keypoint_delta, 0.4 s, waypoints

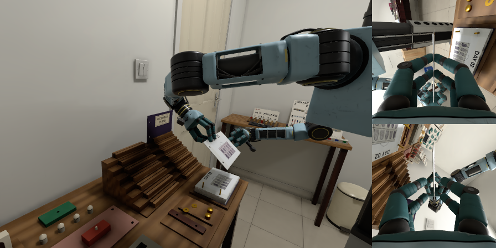R 231 276 744, -63 -10 -77, 49 -82 -30, 24, tips 19 -20 131, 19 20 131, -19 20 131, -19 -20 131. L 114 241 642, 70 57 -42, -49 82 29, 0, tips 18 4 130, 19 -6 130, -19 -6 130, -19 5 130. Base. Camera 454, 2 28 96, 100 -8 0

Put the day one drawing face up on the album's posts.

R476497473500498499501498499i500500500m500500500r500500500 L500500500497504501502496498t500473481i500541462m500540464r500462466 B500500500
